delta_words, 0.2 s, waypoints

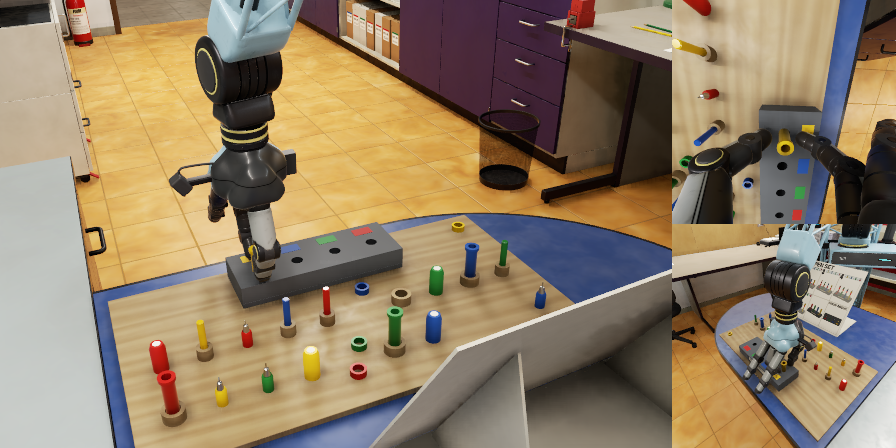R -130 496 795, -2 100 4, -38 -5 92, 31, tips 0 -28 176, 30 120 161, 0 26 178, -30 122 159. Camera 566, -2 49 87, 100 3 0

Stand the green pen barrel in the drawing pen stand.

R right 3 up 34 near 2 open 1t500500500i500503497m500501500r500502498
